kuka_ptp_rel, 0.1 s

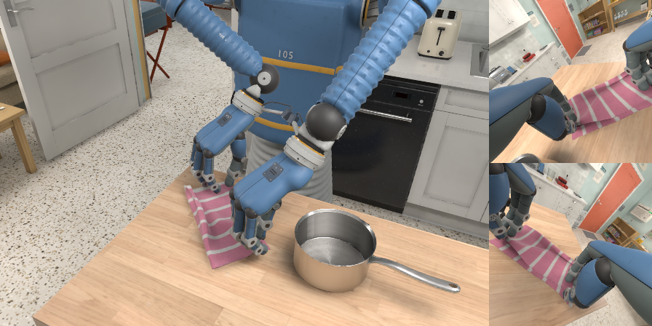R joints 109 3 57 105 -107 -82 141, 607 0 26, 1 -1 -100, 81 -59 1, 18, tips 26 53 198, 37 96 199, 7 97 199, -22 98 194. L joints 123 19 21 92 -18 -5 -30, 771 181 46, 1 -1 -100, -81 59 -1, 0, tips 26 -65 197, 37 -87 199, 7 -88 199, -22 -85 194. Torso joints 329. Camera 1427 462 737, -74 -36 -57, -43 90 1

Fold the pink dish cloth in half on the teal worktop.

R: GRIP(19.4)
L: SET_thumb({thumb_x -0.1, thumb_y 2.2, thumb_z 0.5})
L: SET_index({index_x 0.0, index_y -1.5, index_z 0.6})
L: SET_middle({middle_x 0.0, middle_y -1.1, middle_z 0.6})
L: SET_ring({ring_x 0.0, ring_y -2.6, ring_z 0.0})
